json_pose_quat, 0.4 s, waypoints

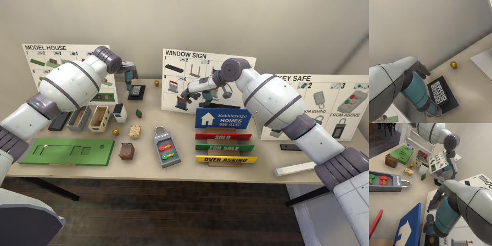R 694 101 102, 1 9 -100, 8 99 9, 18, tips 24 31 133, 25 85 135, 9 54 93. L 783 467 74, 0 0 -100, -98 -22 0, 103, tips 22 2 154, 29 -123 156, 6 -120 154. Base. Head 14 54. Camera 164 18 692, 57 14 -81, 25 -97 0
{"right": {"position": [0.694, 0.101, 0.102], "rotation": [0.001, 0.040, 0.998, 0.044], "gripper": 0.018, "thumb": [0.024, 0.031, 0.133], "index": [0.025, 0.085, 0.135], "middle": [0.009, 0.054, 0.093]}, "left": {"position": [0.783, 0.467, 0.074], "rotation": [0.001, 0.780, -0.626, 0.001], "gripper": 0.103, "thumb": [0.022, 0.002, 0.154], "index": [0.029, -0.123, 0.156], "middle": [0.006, -0.120, 0.154]}, "base": [0.000, 0.000, 0.000], "head": [0.249, 0.947]}

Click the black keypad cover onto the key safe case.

{"right": {"position": [0.694, 0.100, 0.101], "rotation": [0.003, 0.042, 0.998, 0.044], "gripper": 0.019, "index": [0.025, 0.086, 0.135]}, "left": {"position": [0.784, 0.467, 0.071], "rotation": [0.000, 0.780, -0.626, 0.000], "gripper": 0.106, "thumb": [0.022, 0.004, 0.153], "index": [0.030, -0.123, 0.155], "middle": [0.006, -0.121, 0.154]}, "head": [0.249, 0.946]}
